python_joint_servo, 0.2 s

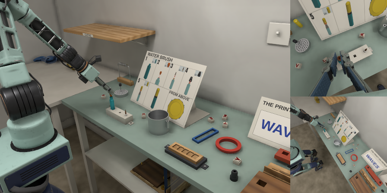R joints -81 29 -51 130 137 -11 93, 483 170 141, 58 -16 -80, -25 -97 1, 12. Torso joints 345. Base. Camera -188 -777 638, 63 65 -43, 70 -72 -7
arm.servo_j([-1.420, 0.501, -0.896, 2.265, 2.396, -0.185, 1.631])
arm.gripper.move(0.012)
torso.move(0.345)
base.move(0.000, 0.000, 0.000)

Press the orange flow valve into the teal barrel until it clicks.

arm.servo_j([-1.420, 0.500, -0.897, 2.267, 2.394, -0.181, 1.633])
arm.gripper.move(0.010)
